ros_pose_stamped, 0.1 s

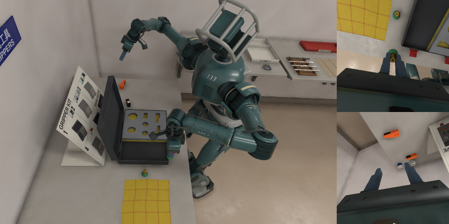R 386 -422 224, 35 -24 -91, 57 82 0, 60. L 419 256 162, 0 0 -100, -42 -91 0, 14. Base. Camera 762 738 999, -38 -60 -71, -89 45 9
right_pose: {position: {x: 0.3857, y: -0.4219, z: 0.2243}, orientation: {x: 0.292, y: 0.931, z: -0.066, w: 0.207}}
right_gripper: {position: 0.0604}
left_pose: {position: {x: 0.4192, y: 0.2564, z: 0.1625}, orientation: {x: -0.977, y: 0.215, z: 0.001, w: 0.001}}
left_gripper: {position: 0.0138}
base: {forward: 0.0000, left: 0.0000, turn_left: 0.000}

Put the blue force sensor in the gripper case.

right_pose: {position: {x: 0.3955, y: -0.4275, z: 0.2183}, orientation: {x: 0.292, y: 0.931, z: -0.066, w: 0.207}}
left_pose: {position: {x: 0.4192, y: 0.2564, z: 0.1626}, orientation: {x: -0.977, y: 0.215, z: 0.001, w: 0.001}}
left_gripper: {position: 0.0090}
base: {forward: 0.0002, left: 0.0000, turn_left: 0.000}
